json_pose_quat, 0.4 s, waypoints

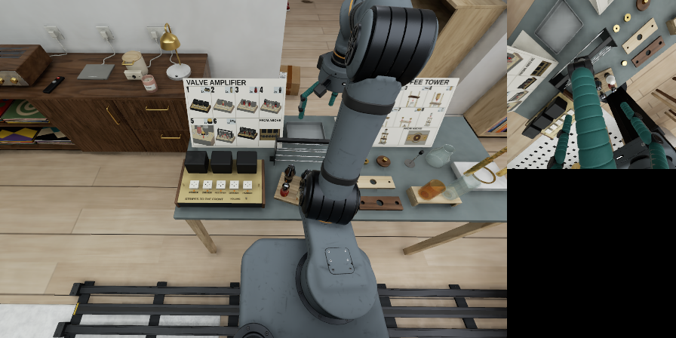R 536 -50 307, 0 0 -100, 0 -100 0, 128. Base. Camera 9 171 829, 53 0 -85, 1 -100 0
{"arm": {"position": [0.536, -0.050, 0.307], "rotation": [0.000, 1.000, 0.000, 0.001], "gripper": 0.128}, "base": [0.000, 0.000, 0.000]}

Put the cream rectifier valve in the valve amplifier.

{"arm": {"position": [0.536, -0.051, 0.307]}, "base": [0.000, 0.076, 0.000]}
